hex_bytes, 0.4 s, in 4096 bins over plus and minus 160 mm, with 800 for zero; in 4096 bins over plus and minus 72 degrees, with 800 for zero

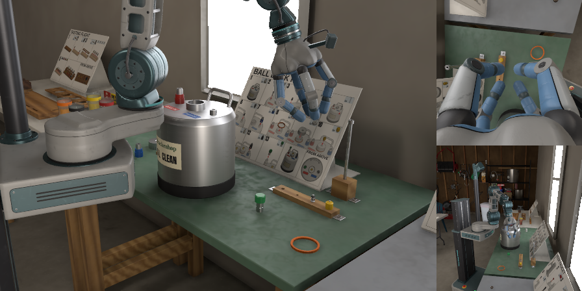R 205 279 1002, 35 93 -11, -94 34 -7, 30, tips 0 -25 158, 24 0 157, 0 25 158, -25 0 157. Base. Camera 554, 0 34 94, 100 -1 0

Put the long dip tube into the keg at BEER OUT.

4D34D8927809799661CF7800800800800800800800800800800800800800800800
